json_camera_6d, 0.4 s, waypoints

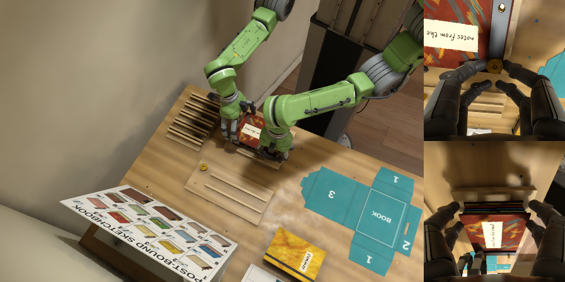R 98 -56 1104, 30 53 79, 48 -80 36, 107, tips 18 -61 147, 18 61 146, -18 62 147, -18 -62 147. L 195 39 1031, 9 45 89, 91 32 -26, 19, tips 19 18 147, 18 -17 147, -18 -11 145, -18 10 145. Base. Camera 1014, -9 -45 -89
{"right": {"position": [0.098, -0.056, 1.104], "rotation": [-0.824, -0.274, 0.496, 0.481, -0.801, 0.356], "gripper": 0.107, "thumb": [0.018, -0.061, 0.147], "index": [0.018, 0.061, 0.146], "middle": [-0.018, 0.062, 0.147], "ring": [-0.018, -0.062, 0.147]}, "left": {"position": [0.195, 0.039, 1.031], "rotation": [0.399, -0.835, 0.379, 0.912, 0.319, -0.257], "gripper": 0.019, "thumb": [0.019, 0.018, 0.147], "index": [0.018, -0.017, 0.147], "middle": [-0.018, -0.011, 0.145], "ring": [-0.018, 0.010, 0.145]}, "base": [0.000, 0.000, 0.000]}

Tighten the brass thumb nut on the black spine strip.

{"right": {"position": [0.098, -0.055, 1.104], "rotation": [-0.824, -0.274, 0.496, 0.481, -0.801, 0.355], "gripper": 0.107, "thumb": [0.018, -0.061, 0.146], "index": [0.018, 0.061, 0.146], "middle": [-0.018, 0.057, 0.147], "ring": [-0.018, -0.058, 0.147]}, "left": {"position": [0.193, 0.037, 1.031], "rotation": [0.511, -0.788, 0.342, 0.854, 0.422, -0.304], "gripper": 0.004, "thumb": [0.019, 0.011, 0.145], "index": [0.019, -0.008, 0.144], "middle": [-0.018, -0.011, 0.144], "ring": [-0.018, 0.009, 0.144]}, "base": [0.000, 0.000, 0.000]}
